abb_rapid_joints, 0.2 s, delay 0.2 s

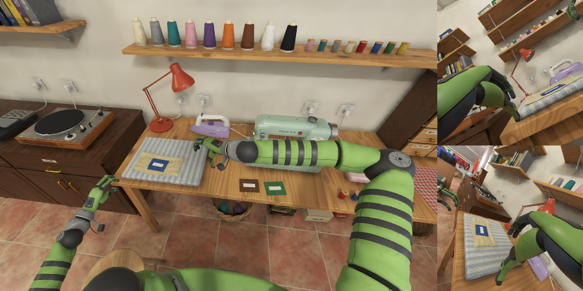R joints 24 64 71 119 -128 36 63, 560 138 212, 24 35 -91, 51 75 42, 90, tips 15 -12 142, 23 93 144, 6 93 144. L joints 130 106 87 122 -15 13 -110, 459 559 61, 87 -4 -50, -50 3 -87, 32, tips 15 -17 147, 23 -64 144, 6 -64 143. Torso joints 429. Camera 53 12 786, 71 9 -70, 13 -99 0
T_ROB_R: MoveAbsJ [23.9,64.3,70.9,119.4,-128.4,36.3,62.9], vmax, fine, tool0;
T_ROB_R: g_MoveTo 89.8;
T_ROB_R: Set_thumb [14.7,-11.7,142.5];
T_ROB_R: Set_index [23.2,93.1,143.7];
T_ROB_R: Set_middle [5.7,93.2,143.5];
T_ROB_L: MoveAbsJ [129.5,106.3,86.5,122.3,-15.1,12.8,-109.5], vmax, fine, tool0;
T_ROB_L: g_MoveTo 32.1;
T_ROB_L: Set_thumb [15.2,-17.3,146.5];
T_ROB_L: Set_index [23.2,-64.3,143.7];
T_ROB_L: Set_middle [6.3,-64.4,143.2];
Set_torso [428.8];

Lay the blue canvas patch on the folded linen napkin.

Stop;
